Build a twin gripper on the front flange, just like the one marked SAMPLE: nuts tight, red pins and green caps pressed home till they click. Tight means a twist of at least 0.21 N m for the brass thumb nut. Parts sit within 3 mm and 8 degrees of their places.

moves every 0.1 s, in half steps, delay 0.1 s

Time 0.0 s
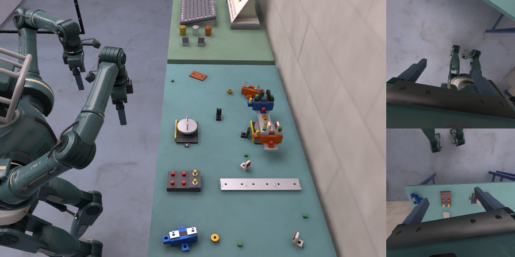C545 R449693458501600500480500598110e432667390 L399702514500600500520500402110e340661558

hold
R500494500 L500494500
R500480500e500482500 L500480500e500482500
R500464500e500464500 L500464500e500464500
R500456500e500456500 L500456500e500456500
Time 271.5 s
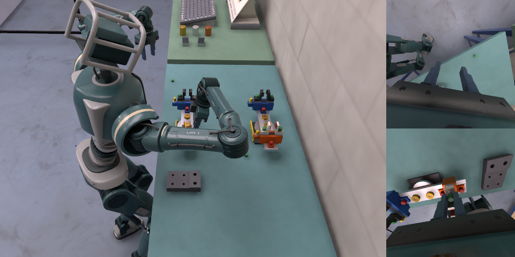C545 R513743492480598500502500400015e541686419 L454727597500600500567500574047e384696609

R500508500
R496508500
R498508500
R500508500
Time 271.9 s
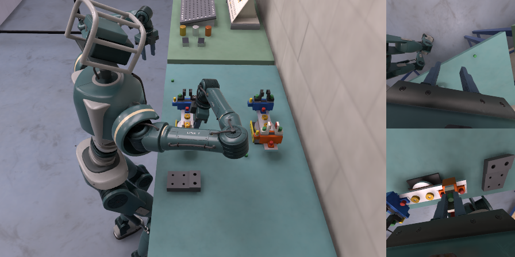C545 R513744492480598500502501400015e542687419 L454727597500600500567500574047e384696609

hold
hold
hold
R502502500
R502504500
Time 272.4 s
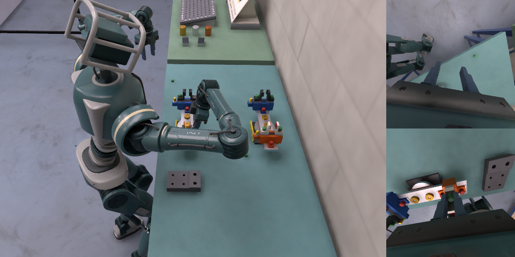C545 R512745492479598500502501400015e542688419 L454727597500600500567500574047e384696609

hold
hold
hold
R502500500500500500514
R502500500500500500509
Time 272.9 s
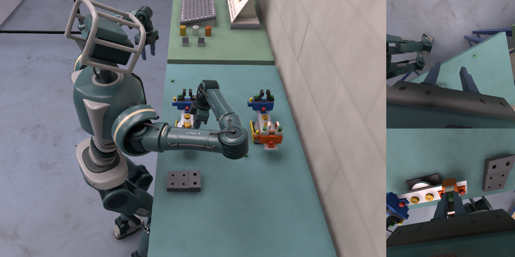C545 R512746492479598500502500400015e542688419 L454727597500600500567500574047e384696609

hold
hold
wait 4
R500490500
R500480500500500498500
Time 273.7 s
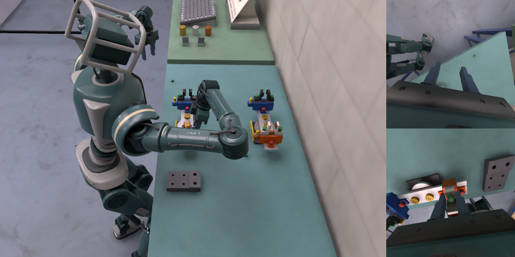C545 R513746492479598500502500400024e542688419 L454727597500600500567500574047e384696609

R500476500500502496500
R498478500500500492500
R500488500500500482500
R500498500500500474500
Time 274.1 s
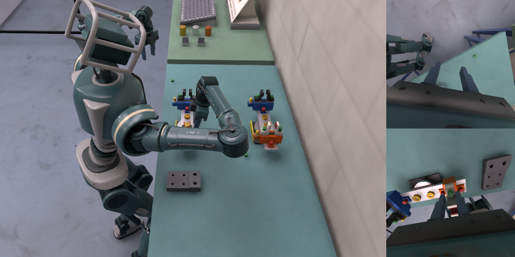C545 R513741492483598500502501400024e541685419 L454727597500600500567500574047e384696609

R500504500500500476500e498476516
R502504500500500482500
hold
R500500500
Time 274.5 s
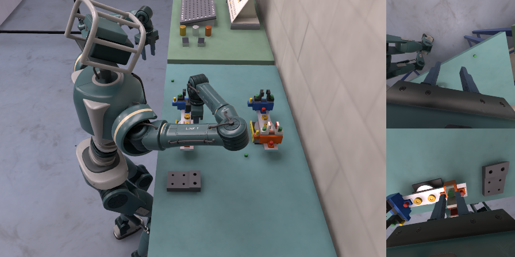C545 R513741492501600501502501400024e541681423 L454727597500600500567500574047e384695609

R500500500500500500500
hold
R500500500500500500476
hold
hold
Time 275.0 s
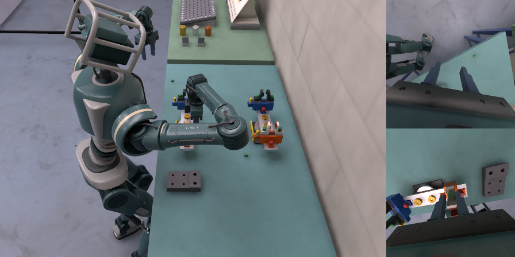C545 R513741492501600501502501400019e541681423 L454727597500600500567500574047e384695609

hold
hold
hold
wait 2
R498506500
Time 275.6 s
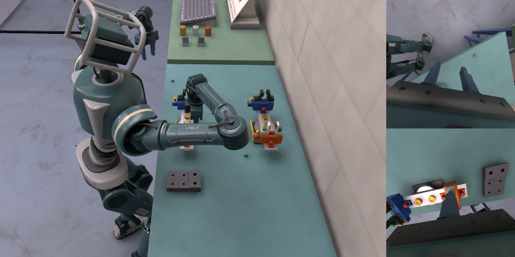C545 R513741492501600501502501400000e541681423 L454727597500600500567500574047e384695609

R498512500
R500516500
R500516500
R498518500
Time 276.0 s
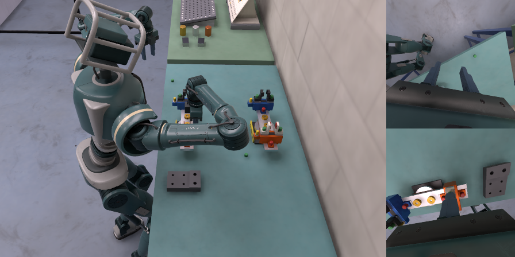C545 R513743492501600501502501400000e541681423 L454727597500600500567500574047e384695609

R498522500
R498524500498498502500
hold
R498524500498500502500
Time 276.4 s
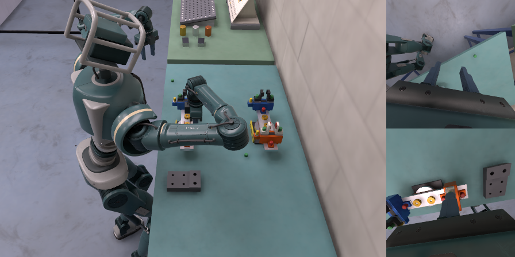C545 R513743492502600501502501400000e541682423 L453727596500600500567500574047e384695609

hold
R498522500
R498518500
R498510500
R498504500
R498498500
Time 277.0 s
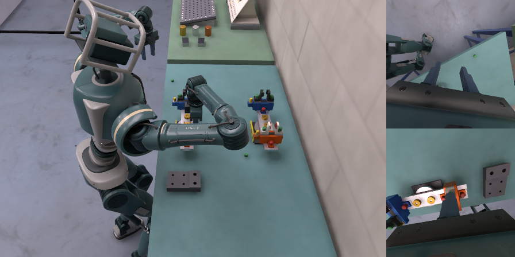C545 R513743492501600500502500400000e541682423 L454727597500600500567500574047e384696609

hold
R500498500
hold
hold
R500500500500500500526
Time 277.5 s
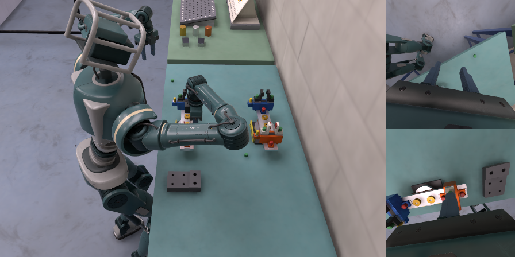C545 R513743492501600500502500400000e541681423 L454727597500600500567500574047e384696609

hold
hold
hold
hold
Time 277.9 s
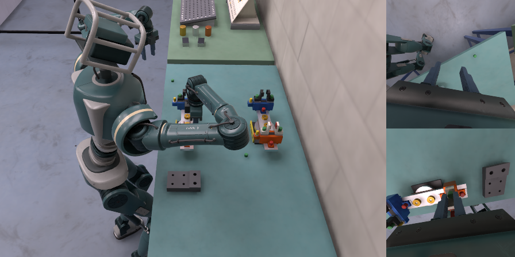C545 R513743492501600500502500400019e541681423 L454727597500600500567500574047e384695609

hold
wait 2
R500506500
R500512500
R500516500
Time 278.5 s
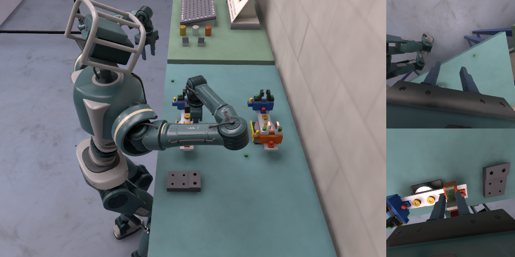C545 R513743492501600500502500400026e541682423 L454727597500600500567500574047e384695609

R500514500
R500508500
hold
hold
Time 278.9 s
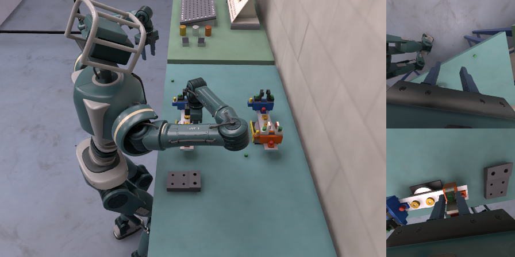C545 R513746492501600500502500400026e542683424 L454727597500600500567500574047e384695609

R500500500500500500474
hold
hold
hold
hold
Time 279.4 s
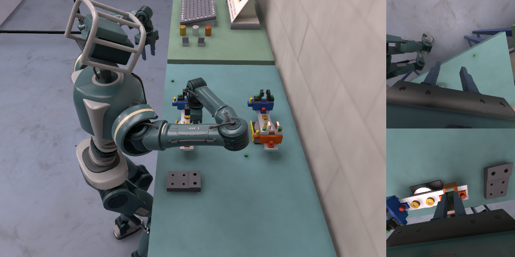C545 R513746492501600500502500400015e542683424 L454727597500600500567500574047e384695609

hold
hold
R500498500
hold
hold
R500500500
R500502500
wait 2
R500502500500500500514
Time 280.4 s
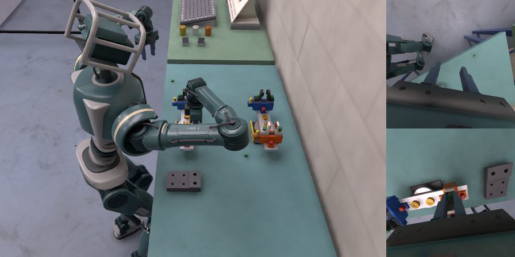C545 R513746492501600500502500400015e542683424 L454727597500600500567500574047e384695609

R500502500500500500509
hold
hold
hold
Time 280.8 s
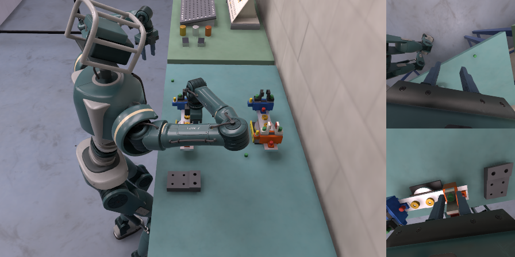C545 R513746492501600500502500400029e542683424 L454727597500600500567500574047e384695609

hold
hold
hold
hold
R500484500500500500510
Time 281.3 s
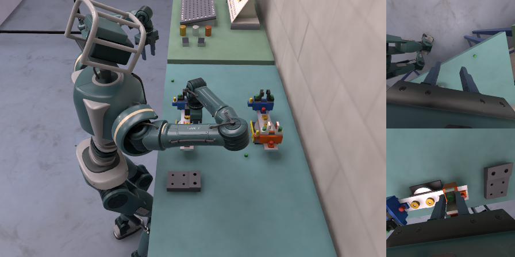C545 R513746492501600500502500400024e542683424 L454727597500600500567500574047e384695609

R500464500
R504444500500494500500
R512432498500482502500
R528450496500454504500e492490482
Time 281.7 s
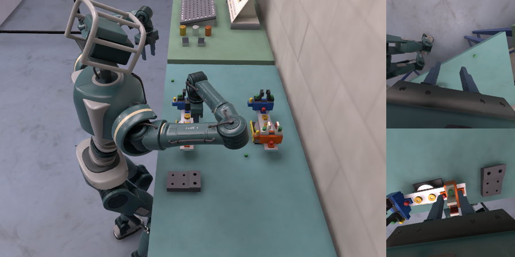C545 R513737492501600500506500400034e541680423 L454727597500600500567500574047e384695609

R540478494500426504500e496506482
R546502492498414506500
R550518492498412506500
R548528492498412504500
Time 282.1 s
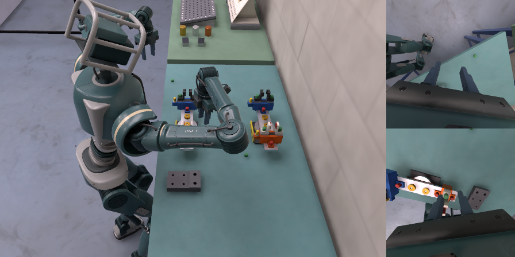C545 R522733491497600498557500418034e540681419 L454727597500600500567500574047e384696609

R548530490498410502500
R548528490496410502500e504520498
R548528490496412502500e502512500
R548528492496412500500
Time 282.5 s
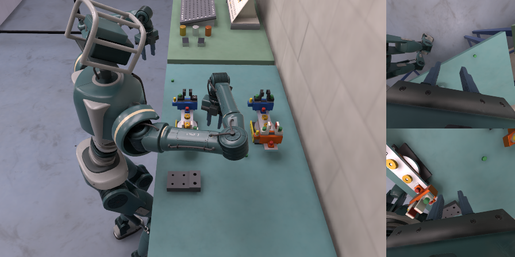C545 R533739489498600493596500472034e541687418 L454727597500600500567500574047e384696609

R550528492496412500500
R550528492496412498500
R550530492496412498500
R550528492496412498500
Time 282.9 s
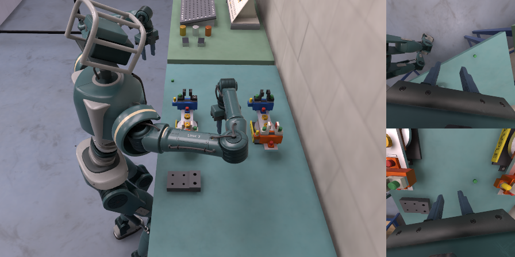C545 R544745487504599490592500538034e542691418 L454727597500600500567500574047e384696609

R552528492496412496500e498506492
R550528494498412496500
R550526496498412496500
R550528496498410494500
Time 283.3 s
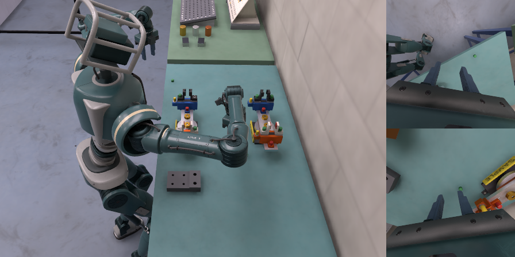C545 R557752486514599493541500591034e541694415 L454727597500600500567500574047e384696609

R550528496500410494500
R546534496500412496500
R540538498502414496500e492512478
R530546500502424494500e494512484
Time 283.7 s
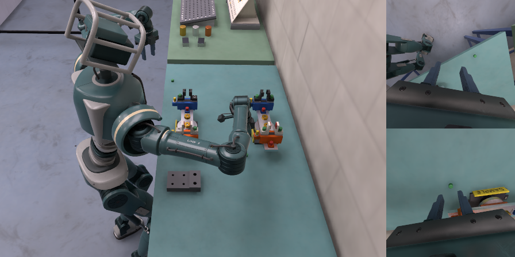C545 R567760486518598505476500597034e540698410 L454727597500600500567500574047e384696609

R520552500502438494500
R508550498502464498500
R502538498
R500520500
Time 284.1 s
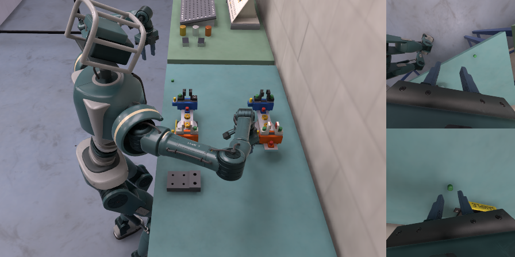C545 R570769485518598511448500585034e539701408 L454727597500600500567500574047e384695609

hold
hold
R500508502
R500520502
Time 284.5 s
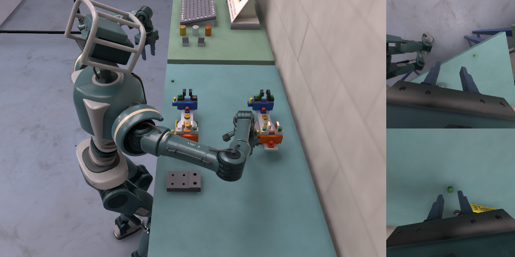C545 R570771486518598511448500586034e539702409 L454727597500600500567500574047e384695609

R500526500
R500528500
R500526500
R500518500
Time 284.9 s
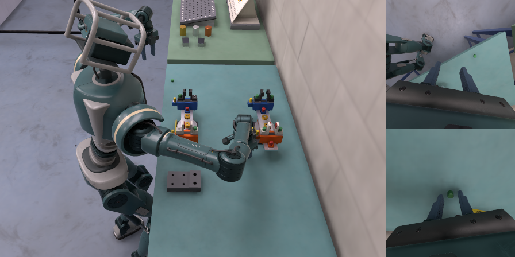C545 R570777486518598511448500585034e540704410 L454727597500600500567500574047e384695609

R500508500
R500502500
hold
hold
R500500500500500500466
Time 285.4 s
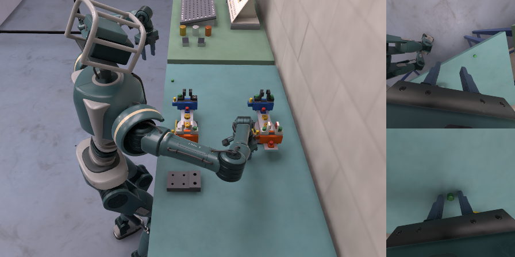C545 R570778486518598511448500586034e540705410 L454727597500600500567500574047e384695609

hold
hold
hold
hold
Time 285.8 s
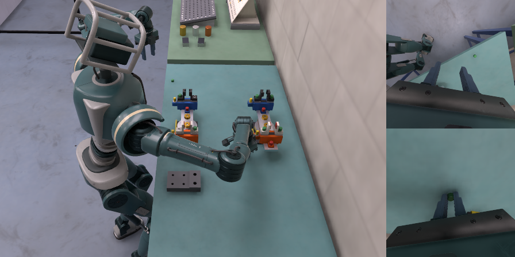C545 R570778486518598511448500586015e540705410 L454727597500600500567500574047e384695609

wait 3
R500484500
R498466504500506500500
R490450512498534500500
R480442522498562500500
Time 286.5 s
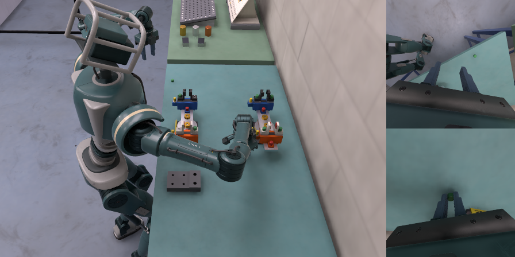C545 R570775486519598511450500587015e540703410 L454727597500600500567500574047e384695609

R468444536498578500500e516476548 Le500502500
R458456544500584500500e519478566
R454462546500588500500e515482572
R454466548500590500500 Le500504500
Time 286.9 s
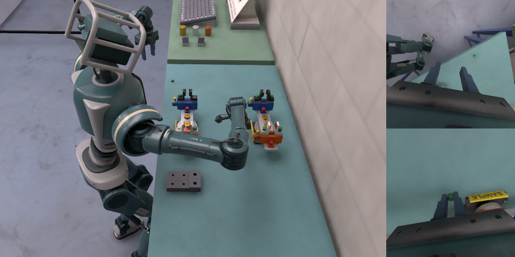C545 R563763493521598499503500600015e543699420 L454727597500600500567500574047e384695609

R454464548498588500500
R452462550500588500500
R450468548500588500500
R450464552500588500500
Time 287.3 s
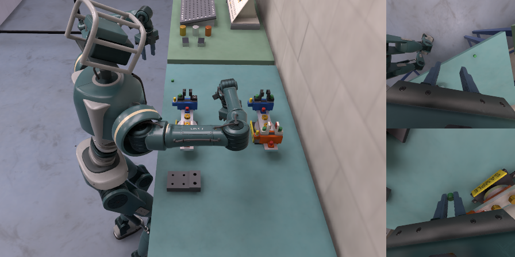C545 R551754505515598485571500570015e545695440 L454727597500600500567500574047e384695609

R450464552500588500500
R450464552500588500500
R450464552500588498500
R450464552500586498500
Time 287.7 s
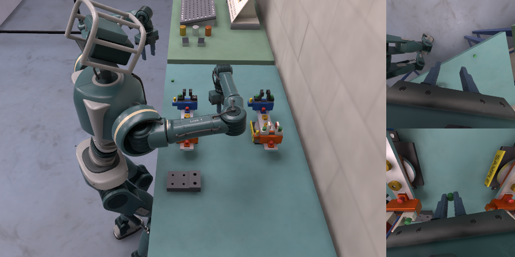C545 R541747515503598479598501519015e544693451 L454727597500600500567500574047e384695609

R448464554500588500500
R449466556500590500500
R449466556500588500500
R451464556500586500500
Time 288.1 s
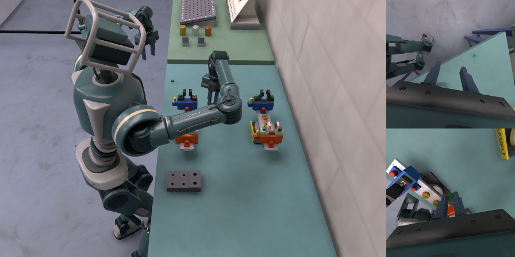C545 R528739528489598482584500446015e540689464 L454727597500600500567500574047e384695609

R451464556500588498500
R451470556500588498500
R453482556500588500500
R458502550500578500500
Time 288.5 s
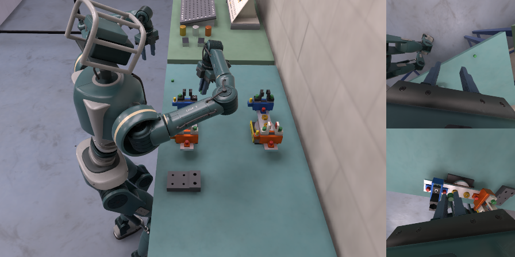C545 R518732539482598492540500408015e537686469 L454727597500600500567500574047e384695609

R474528532500550500500e494500514
R488546514500522500500
R496546502
R500536500
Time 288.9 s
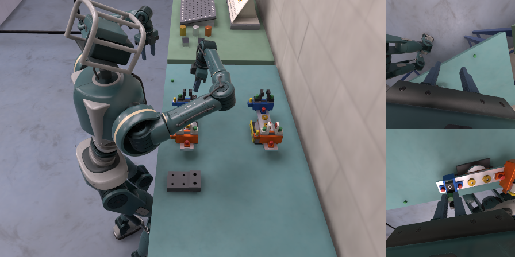C545 R512737546480598500502500400015e536686472 L454727597500600500567500574047e384695609

R502518500
R500506500
hold
hold
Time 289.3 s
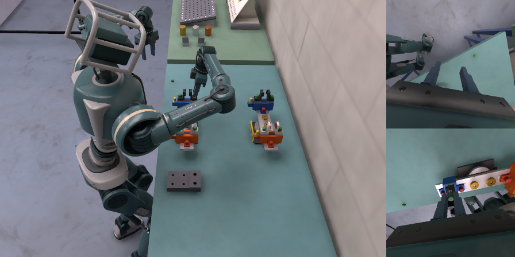C545 R512742546480598500502500400015e536688472 L454727597500600500567500574047e384695609

R500504500
R500510500
R498510500
R496508500
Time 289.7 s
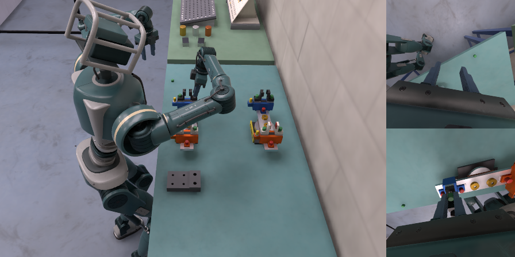C545 R512743546480598500502500400015e536689473 L454727597500600500567500574047e384695609

R498508500
R500508500
hold
hold
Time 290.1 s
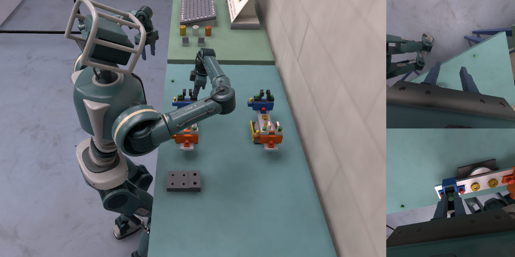C545 R511745546480598500502500400015e536690473 L454727597500600500567500574047e384695609

hold
R500506500
R500514500
R500518500
R502524500
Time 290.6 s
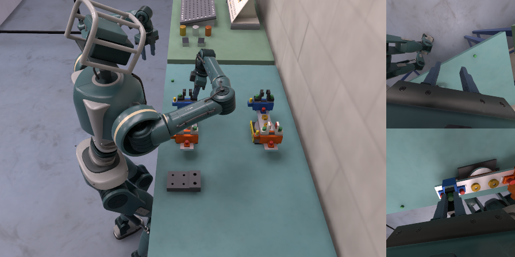C545 R511745546480598500502500400015e536690473 L454727596500600500567500574047e384695609

hold
hold
R500514500
R500508500
R500504500
